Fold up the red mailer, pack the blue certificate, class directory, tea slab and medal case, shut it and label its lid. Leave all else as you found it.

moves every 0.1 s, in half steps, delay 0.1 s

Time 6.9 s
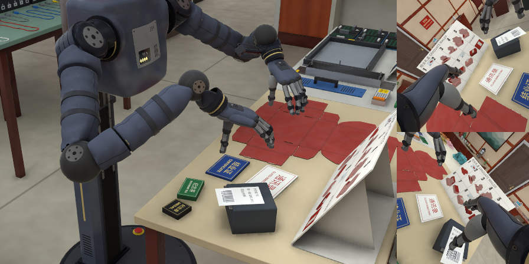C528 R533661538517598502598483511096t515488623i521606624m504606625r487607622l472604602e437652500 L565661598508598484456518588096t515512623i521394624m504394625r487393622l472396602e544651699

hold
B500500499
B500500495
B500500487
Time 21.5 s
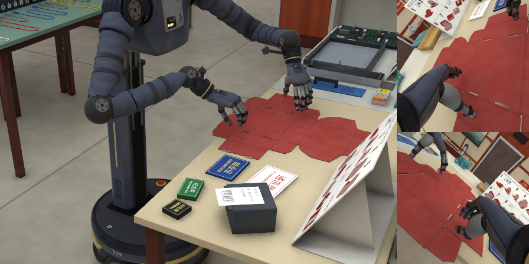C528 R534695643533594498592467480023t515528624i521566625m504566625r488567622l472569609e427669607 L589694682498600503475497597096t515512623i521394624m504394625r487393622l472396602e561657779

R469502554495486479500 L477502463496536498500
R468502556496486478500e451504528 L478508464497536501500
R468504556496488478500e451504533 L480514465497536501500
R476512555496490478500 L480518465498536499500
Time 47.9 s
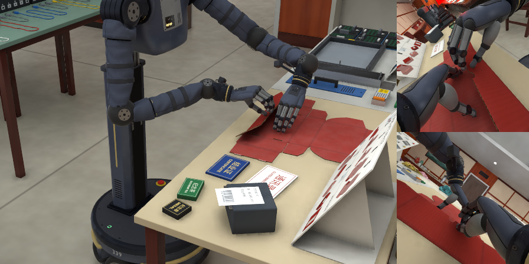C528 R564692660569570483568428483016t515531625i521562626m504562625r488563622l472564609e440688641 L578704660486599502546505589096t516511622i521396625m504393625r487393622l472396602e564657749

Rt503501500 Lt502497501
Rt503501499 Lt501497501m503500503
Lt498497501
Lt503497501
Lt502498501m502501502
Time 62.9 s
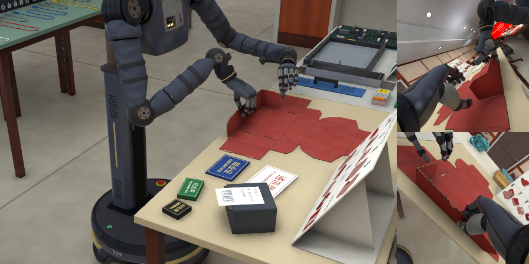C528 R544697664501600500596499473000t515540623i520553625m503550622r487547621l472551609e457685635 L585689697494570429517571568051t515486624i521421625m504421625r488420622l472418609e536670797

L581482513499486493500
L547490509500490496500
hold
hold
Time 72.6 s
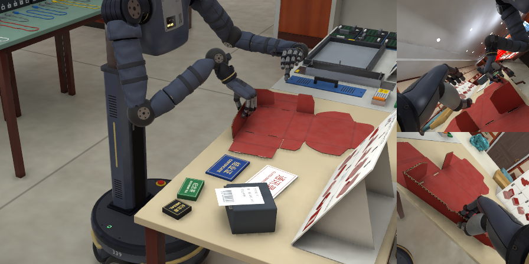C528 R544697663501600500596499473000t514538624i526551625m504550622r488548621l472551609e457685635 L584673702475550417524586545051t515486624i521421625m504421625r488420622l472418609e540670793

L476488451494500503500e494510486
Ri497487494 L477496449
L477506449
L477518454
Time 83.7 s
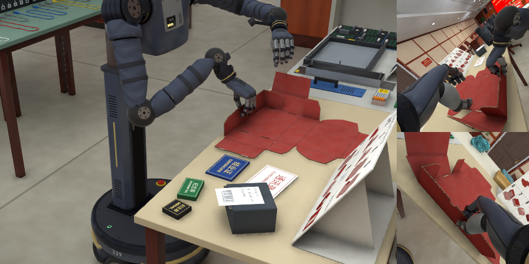C528 R544697664501600500597499474000t517540624i521553626m505549623r488544619l472550609e457684632 L574661698502589454498546589051t516486624i521421625m504421625r488420622l472418609e551635816

hold
hold
Rr501497498
hold
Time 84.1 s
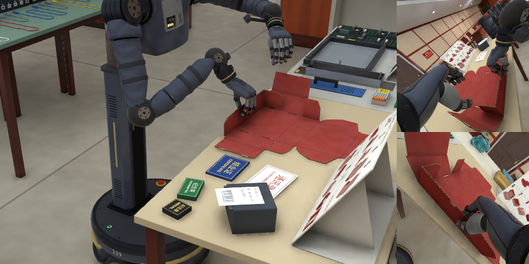C528 R544697664501600500597499474000t517540624i521553626m505549623r488544619l472550609e457684632 L574661698503590457493543590051t516486624i521421625m504421625r488420622l472418609e551635816

hold
L503502499
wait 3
Rt495516494i499489496m500497499r500499499 L496504498504496500500t499492500i500505500m500508500r500508500l500508500
R498506499t500499500i500499500m500499500r500499500 L494508494508492502500t499489500m500510500r500510500l500510500
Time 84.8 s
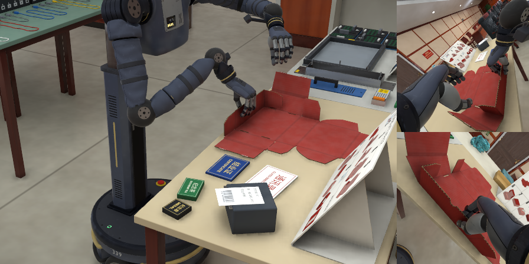C528 R544697664501600500597499474000t517540624i521553626m505549623r489544619l472550609e457684632 L574661697504591459492542591048t515485624i521422625m504422625r488422622l472420609e551635816

R498482499t500499500i500501500m500502500r500502500l500502500 L492508494508490502500t500495500i500505500m500505500r500505500l500504500
R499454497t499498500i500503500m500503500r500503500l500503500 L492506494508490502500t500497500i500504500m500504500r500504500l500503500
R494436494500496496500t499498500i500504500m500504500r500505500l500505500 L492506494508490502500t500498500i500504500
R486436488498492490500t499493499i500509499m500509500r500511501l500512500 L491506495506490501500t500499500i500501500m500501500
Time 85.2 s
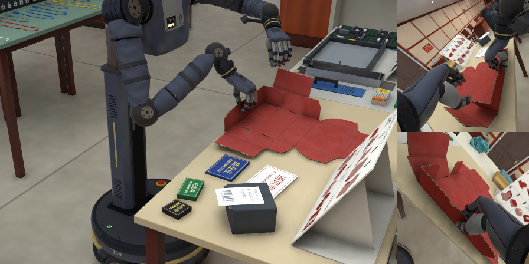C528 R544690663501600500597499475002t517537625i521556626m505551623r489546619l472552609e460683632 L572663696505593464485536592035t515478624i521428625m504429625r488429622l472426609e552637814

R473452474499486481500t498484499i500516499m500516501r499521502l500517500e465488454 L489506494507490499500t501489498i500505499m500503499
R461468466498480474500t498478500i500517500m500520502r500523502l500522500 L489508494509490500500t500498500i500501500m500501500
R455478461497476471500t499484500i500516500m499515501r499522501 L489508492508490502500t501491498i500505499m500503499
R455478461497476471500i500509500m499512501r500514500l501512500 L490506493508490502500t499504501i500499501m500499501
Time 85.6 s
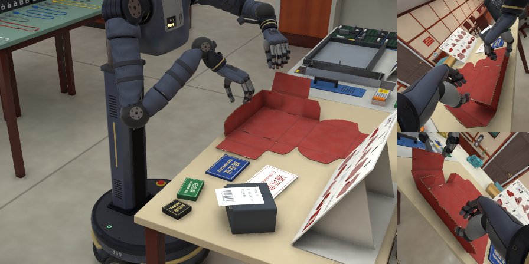C528 R538681658516599499598484487038t515519624i521573626m505570625r488569621l472573610e453681624 L570664696507595470478531592026t515472623i521431625m504432625r488430622l472428609e553640811

R457478461498476470500t500498500l500507500 L491506495508490502500
R462484464498476470500 L489510494508488502500
R471496473500476475500m500502500 L482522486510480503500m500499500
R479510484502474479500 L474534477513472505500t500501500
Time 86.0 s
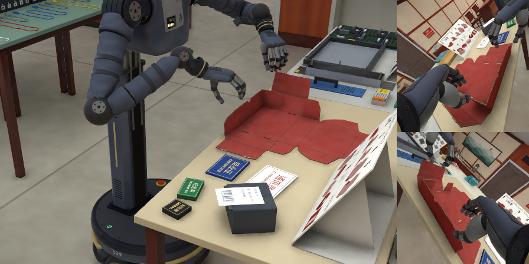C528 R529677649539592503592461507050t515514624i521579626m504579625r488580621l472582610e422668608 L567668694508597477466524591030t515475624i521430626m504431626r488430622l472428609e554647805

R486520488504472480500 L471542473514468507500
R489522487504472480500 L471542473514466507500
R488520489504472480500 L471542473514466507500
R487520491506472480500 L471542473513466505500
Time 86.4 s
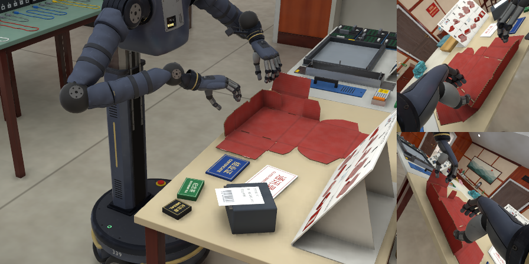C528 R527681647551585515581447525050t515514624i521579626m504580625r488580621l472582610e411653599 L561677689506599489443512581031t515476624i521430626m504431625r488430622l472428609e553661789

R488520489506472480500 L475546478512472504500
R490518488504472480500 L480550483509478505500
R491518486504472480500 L489550492507488504500e484520483
R491520486505474482500e538448463 L496548498e488508505
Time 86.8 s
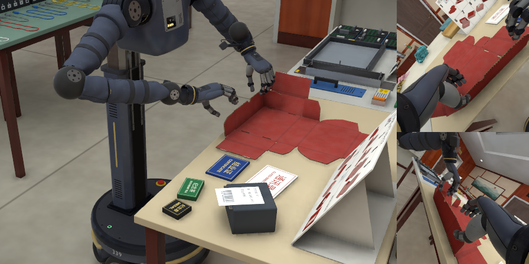C528 R525684646558577527568437537050t515514624i521579626m504580625r488580621l472582610e412641591 L557686685504600496430506572031t515476624i521430626m504431625r488430622l472428609e550669780

R500528496505472487500 L500548500500500500500e484506517
R508536506505468491500 L499546502e483508516
R508526506503478495500 L499530502e490504511
hold
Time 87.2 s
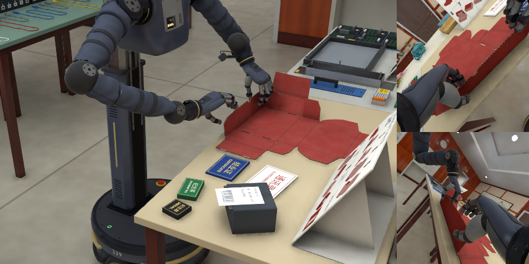C528 R525690645557570542551429548050t515514624i521579626m504580625r488580621l472582610e423636585 L557696685504600497430505571031t515476624i521430626m504431625r488430622l472428609e546671782

L500500500
hold
R500500500
hold
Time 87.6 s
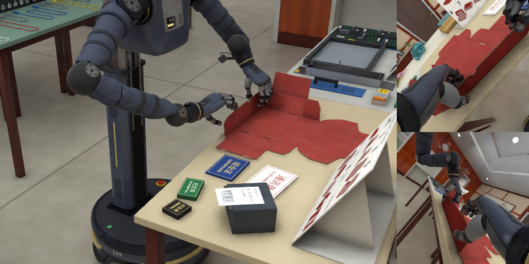C528 R525690646557570542551429548050t515514624i521579626m504580625r488580621l472582610e424636585 L557696685504600497430505571031t515476624i521430626m504431625r488430622l472428609e546671782

hold
R502500501
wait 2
Lt500497500i500504500m500504500r500503500l500504500
Lt500496500i500506500m500505500r500505500l500505500
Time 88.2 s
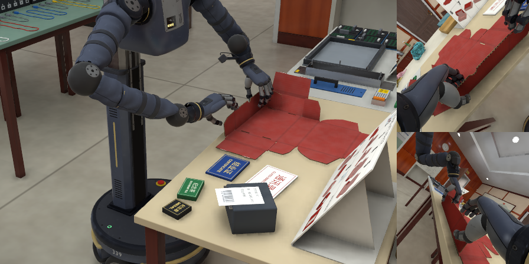C528 R526691646557570542551429548050t515514624i521579626m504580625r488580621l472582610e424636585 L557696685504600497430505571031t515476624i521430626m504431625r488430622l472428609e546671782

R500500500 Lt500496500i500506500m500505500r500505500l500505500
Lt500496500i500506500m500505500r500505500l500506500
Lt500496500i500506500m500505500r500505500l500506500
Lt500496500i500506500m500505500r500505500l501506500
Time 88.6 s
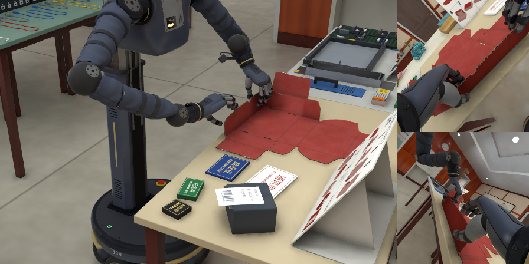C528 R526691646557570542551429548050t515514624i521579626m504580625r488580621l472582610e424636585 L557696685504600497430505571018t515471624i521438626m504437625r488437622l472435609e546671782

Lt500496500i500506500m500505500r500505500l501506500
Lt500496500i500506500m500505500r500505500l500506500
Lt500496500i500507499m500505499r500505500l500506500
Lt500496500m500506500r500505500l500505500
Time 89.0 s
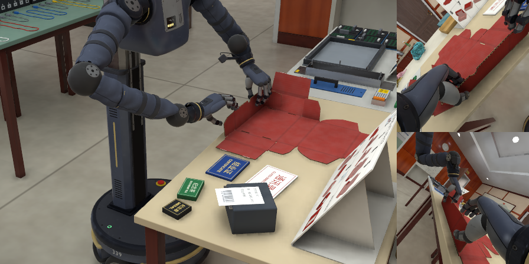C528 R526691646557570542551429548050t515514624i521579626m504580625r488580621l472582610e424636585 L557696685504600497430505571008t515467624i521444626m504443626r488442622l473442609e546671782

Lt500496500i500502499m500505500r500505500
Lt501489497i500507498m500501499r500507500l500504500
Lt503477490i499514494m500503497
Lt504467482i498521490m501506495
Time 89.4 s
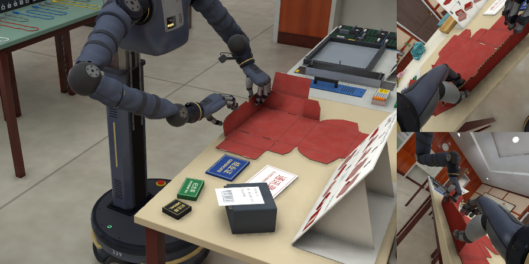C528 R526691646557570542551429548050t515514624i521579626m504580625r488580621l472582610e424636585 L557696685504600497430505571001t515464625i521447626m504449625r488449622l472447610e546671782

Lt504469483
L498504499501498503500t503470484i498524488m501507497r500501500l500502500
L496508498504498505500
L497510496504498505500
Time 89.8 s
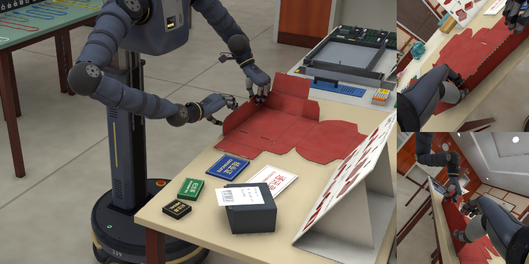C528 R526691646557570542551429548050t515514624i521579626m504580625r488580621l472582610e424636585 L557697685503600497429504570000t516460623i521447626m505449623r488452622l472450610e546671781

L497512496503500506500r501506497
L496512498503500506500
hold
hold
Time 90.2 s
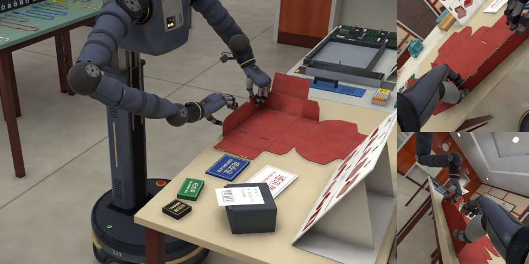C528 R526691646557570542551429548050t515514624i521579626m504580625r488580621l472582610e424636585 L556697685501600499429501570000t516460623i520447626m505450623r487453622l472451610e547671780

R514500482
R528500468
R540500467
R543500475
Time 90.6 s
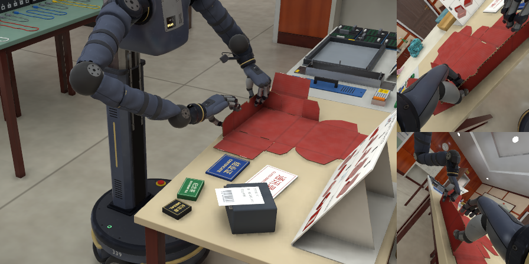C528 R529691641557570542551429548050t515514624i521579626m504580625r488580621l472582610e428636584 L556697685501600499429501570000t516460623i520447626m505450623r487454621l472451610e547671780

R545500483
R548500491t498500500 L496512500
R547500500
R547500509
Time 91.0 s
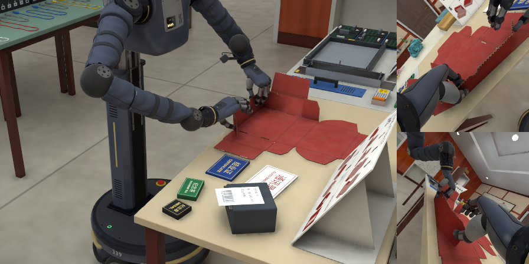C528 R538691639557570542551429548050t516514624i521579626m504580625r488580621l472582610e434637584 L556697685501600499429501570000t516460623i520447626m505450623r487454621l472451610e547671780

R544500519t498500500
R541500526
R532500533
R525500538t499501500
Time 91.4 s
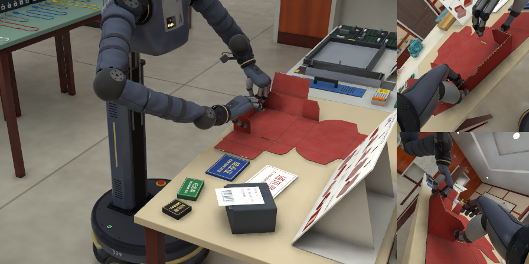C528 R548691643557570542552429548051t514513625i521579626m504580625r488580621l472582610e444642585 L556697685501600499429501570000t516460623i520447626m505450623r487454621l472451610e547671780

R519500542
R513500543
R504500543t501502500
R496500538
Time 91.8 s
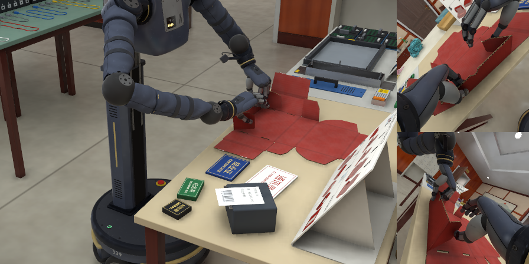C528 R552691652557570542551429549051t513513624i521579626m504580625r488580621l472582610e447646588 L556697685501600499429501570000t516460623i520447626m505450623r487454621l472451610e547671780

R490500536
R490500531t502502500
R494500520
Lt503470485i498524488
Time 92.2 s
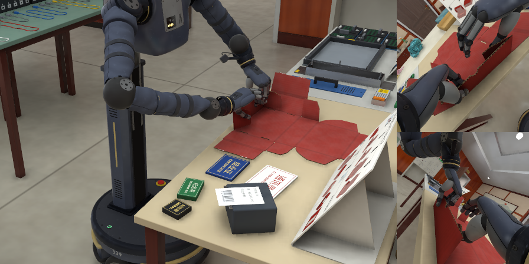C528 R550691659557570542551429549050t514514624i521579626m504580625r488580621l472582610e447649589 L556697685501600499429501570000t516460623i520447626m505450623r487454621l472451610e547671780

Rt502501500
hold
Rt502500500 Li497522489r501503498
hold
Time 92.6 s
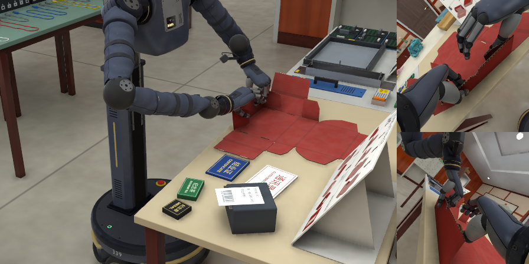C528 R550691660557570542551429549049t515515624i521579626m504580625r488580621l472582610e447649589 L556697685501600499429501570000t516462623i522448626m505451623r488455621l472451610e547671780

hold
hold
hold
Rt501499500
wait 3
R501500494
R505500473
R509502448
R502502433
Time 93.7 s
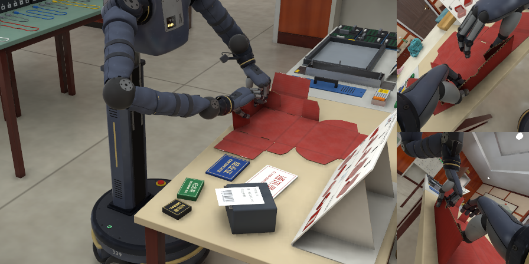C528 R551690656557570542551429549050t516514624i521579626m504580625r488580621l472582610e446646588 L556697685501600499428501570000t516461623i522448626m505451623r488455621l472451610e547671780

R488500428t499500500
R476500422
R474498416498502499500
R491490414496508498500
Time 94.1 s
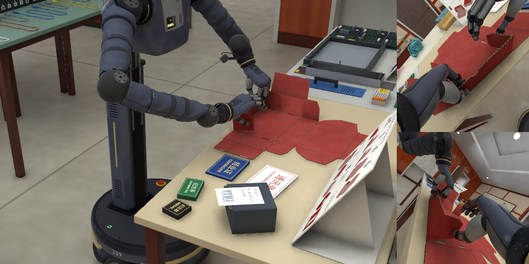C528 R547690640557570542551429548050t515514624i521579626m504580625r488580621l472582610e440639584 L556697685501600499428501570000t516461623i522448626m505451623r488455621l472451610e547671780

R514484413496514495500
R528480413496516495500 Li497523488r500502499
R529482420495514497500
R519488451496510498500
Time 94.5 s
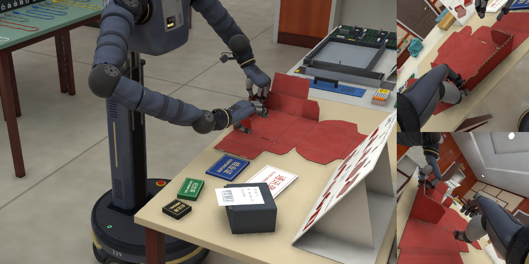C528 R550687621563570534554429546050t515514624i521579626m504580625r488580621l472582610e438636583 L556697685500600499429501570000t516461623i521448626m505451623r488455621l472451610e547671780

hold
R501502498
hold
R505502496
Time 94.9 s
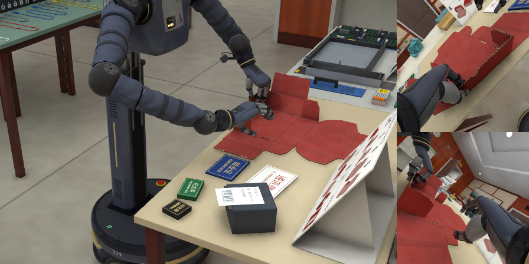C528 R552686617565570531555429545050t515514624i521579626m504580625r488580621l472582610e438635583 L556697685500600499429501570000t516461623i521448626m505451623r487455621l472451610e547671780

R526510480501500498500
R550518461
R561522453501498498500
R557520456501498498500 L498510499
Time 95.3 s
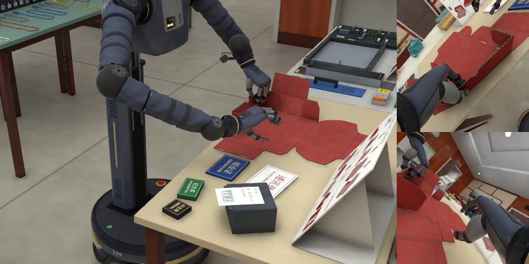C528 R559688611565569532554429545050t515514624i521579626m504580625r488580621l472582610e444637584 L556697685501600499429501570000t516461623i521448626m505451623r487455621l472451610e547671780

R536524474 L497502501494500503500
R514526491 L496492503486500509500
R501526503 L497482505482500509500
R500522504 L500474504480500508500
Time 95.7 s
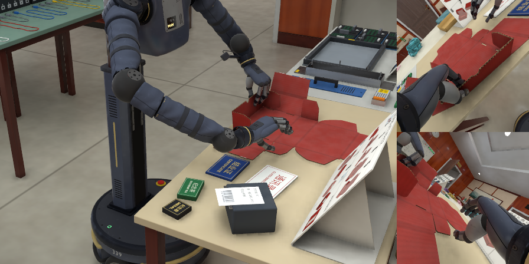C528 R565693607565568533553428545050t515514624i521579626m504580625r488580621l472582610e454641586 L556696685497600493429503570000t516461623i521448626m505451623r487455621l472451610e546671782

R501524503 L500474504480500508500
R503524504 L500478504482500509500
R503516504 L501486503
hold
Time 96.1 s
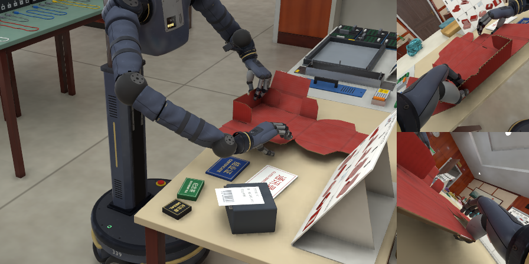C528 R566698608565568532553428545050t515514624i521579626m504580625r488580621l472582610e456644588 L556690685491598480428508569000t516461623i521448626m505451623r487455621l472451610e545668790

R497500496 L500498500497500501500
L498500499
Lt501469485i498524488
hold
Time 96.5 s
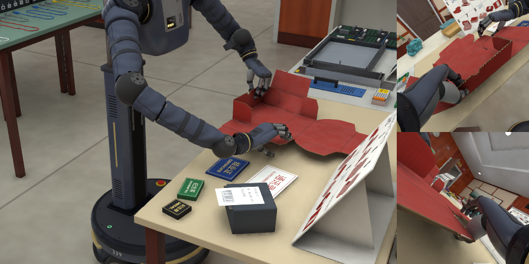C528 R565698607565568532553428545050t515514624i521579626m504580625r488580621l472582610e455644588 L555690685491597479428509569000t516461623i521448626m505451623r487455621l472451610e544668790

hold
hold
L499500502
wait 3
R508500515e509498500
R518502530
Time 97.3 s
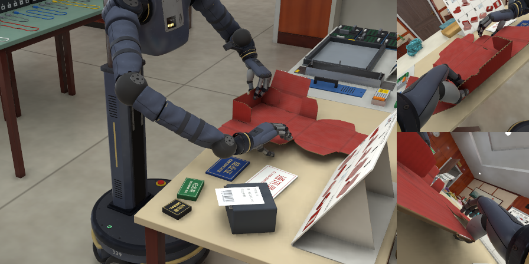C528 R565698607565568532553428545050t515514624i521579626m504580625r488580621l472582610e455644588 L555690685491597479428509569000t516461624i521448626m505451623r487454621l472451610e544668791

R522500535
R520500531 L500502500502500501500
R511498522 L499510497508500497500
R504496509 L500518496514500494500
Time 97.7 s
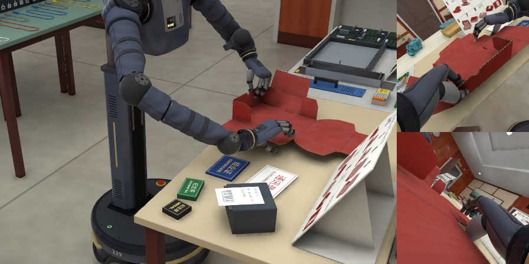C528 R570698614565568532553428545050t515514624i521579626m504580625r488580621l472582610e459645589 L555691685491598480428508569000t516461624i521448626m505451623r487454621l472451610e545669789

R503494504499500502500 L500522496518500491500
R504494502 L500524496518500491500
R503494504 L499524497518500491500
R502492505499500502500 L501522498517500493500
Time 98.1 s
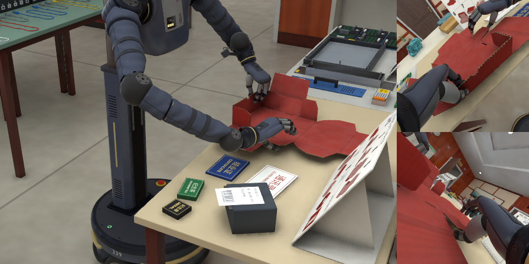C528 R570698615565569532554429545050t515514624i521579626m504580625r488580621l472582610e459644589 L555695685497600491428504570000t516461624i521448626m505451623r487454621l472451610e545671784

R506478510 L499516497511500497500
R509466516496500503500
R516464522
R519468528498500504500 L500512500502502501500
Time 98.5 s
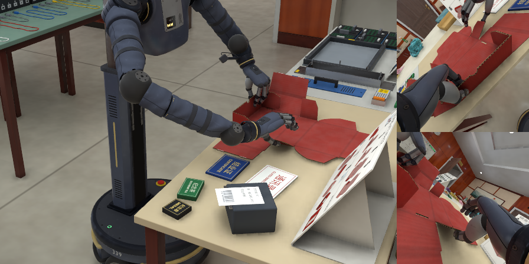C528 R572692618564571531555430546052t515513624i521579626m504580625r488580621l472582610e459641587 L556697685500600499428501570000t516461624i521448626m505451623r487454621l472451610e546672780

R523474533498500504500t501502500
R524482535
R525490538499500502500t501503500 Lt501470485i498525487m499506496
R525498538498500504500 L499512502
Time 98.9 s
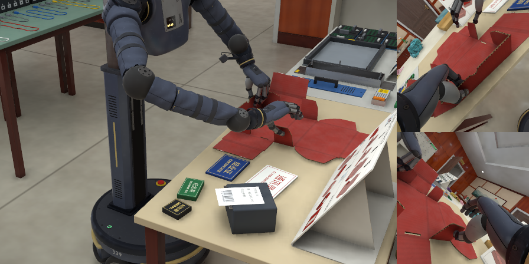C528 R576688624563572530556432547052t515513624i521579626m504580625r488580621l472582610e462639587 L556697684501600499429501570000t516461624i521448626m505451623r487454621l472451610e546672780

R525506538496500503500
R526512536496500503500t500503500 Lm501503498
R522520535
R520526531499500502500
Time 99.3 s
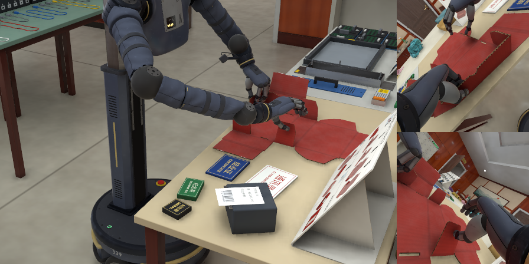C528 R582689633561574528558434549050t515514625i521579626m504580625r488580621l472582610e469641590 L556697684501600499429501570000t516461624i521448626m504451623r487454621l472451610e546672780

R516530525498500504500
R514526516 Lt500470485m500505498
R507516508t501500500
hold
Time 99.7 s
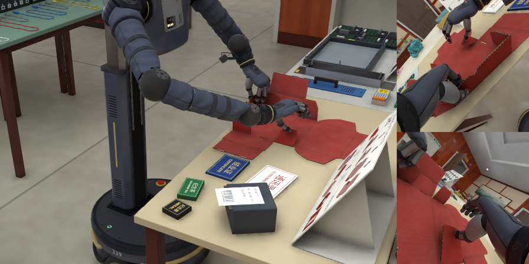C528 R585694638560575528559436549049t515516625i521579626m504580625r488580621l472582610e473643593 L556697684501600499429501570000t516461624i521448626m504451623r487454621l472451610e546672780

R502502501
hold
Rt501499500
R501500498
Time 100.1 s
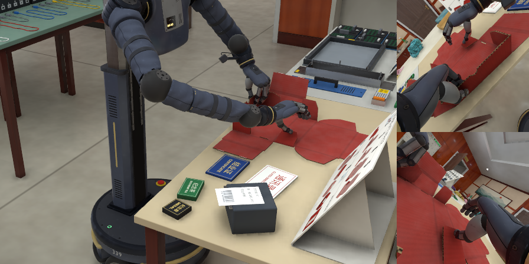C528 R585695638560575528559436549049t515516624i521579626m504580625r488580621l472582610e473644594 L556697684501600499429501570000t515461624i521448626m503451623r487454621l472451610e546672780

Rt501498500
hold
hold
R499498497t500498499
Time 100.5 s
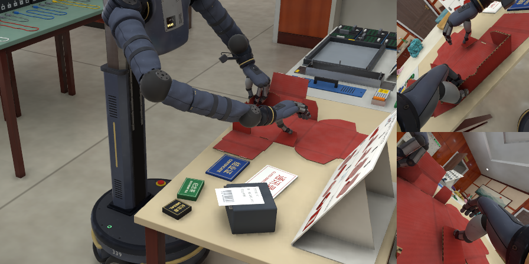C528 R585695638560575528558436549049t516515624i521579626m504580625r488580621l472582610e473644593 L556697684501600499429501570000t515461624i521448626m503451623r487454621l472451610e546672780

R491482482501500498500
R480468465
R474466455504500497500
R472476454t500500501
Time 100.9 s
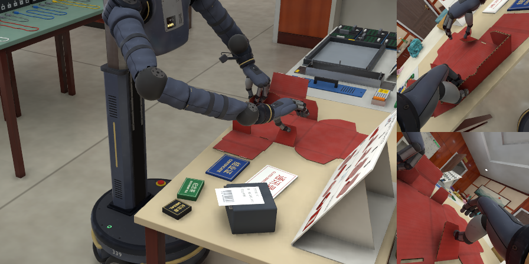C528 R582690633561574528558435549051t516514624i521579626m504580625r488580621l472582610e470641591 L556697684501600499429501570000t515461624i521448626m503451623r487454621l472451610e546672780

R472488454502498501500
R476498456497494505500
R487504473492488516500
R500508491488484523500
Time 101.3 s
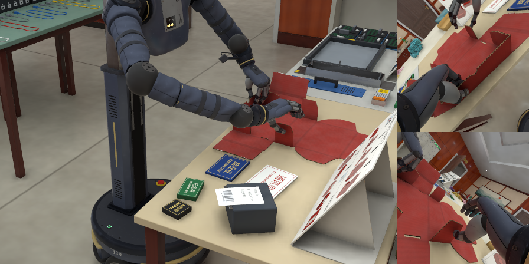C528 R575688624556578529558438552051t516514624i521579626m504580625r488580621l472582610e465633586 L556697684501600499429501570000t515461624i521448626m503451623r487454621l472451610e546672780

R506508501486484527500
R505510498485484528500
R504510497486482527500 Lt499470485i498526486m501504498r501501500
R504510497486482527500
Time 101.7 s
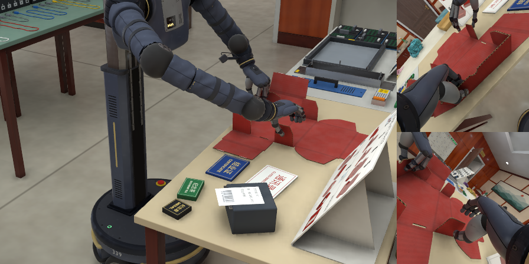C528 R575690623536589527561456566051t516514624i521579626m504580625r488580621l472582610e477620587 L556697684501600499429501570000t515461624i521448626m503451623r488454621l472451610e546672780

R505510498485484528500
R505510498486484527500
R504506500492490516500
hold
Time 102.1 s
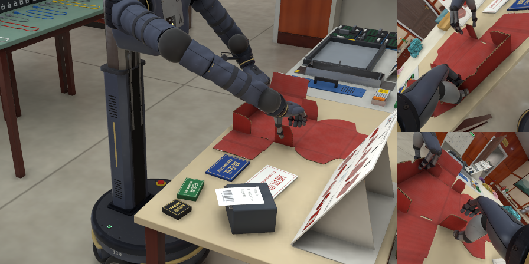C528 R576692623517596521560473575051t516514624i521579626m504580625r488580621l472582610e488613593 L556697684501600499429501570000t515461624i521448626m504451623r488454621l472451610e546672780

hold
hold
R502506501494492511500
R504510500488486523500
